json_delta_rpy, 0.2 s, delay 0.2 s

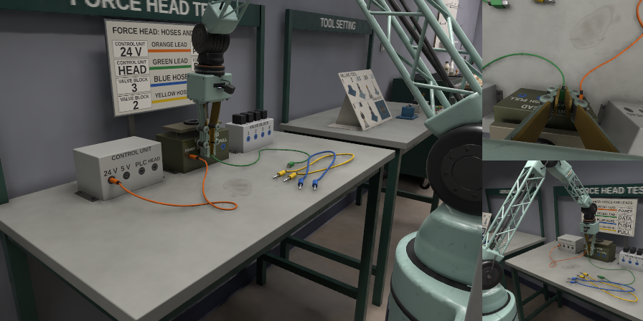R 786 -137 920, 7 0 -100, -1 100 0, 14. Camera -18 689 1234, 60 -74 -29, -78 -63 0

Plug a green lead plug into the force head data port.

{"arm": {"position": {"x": 3.9, "y": 0.6, "z": -0.1}, "grip": 0.04}}
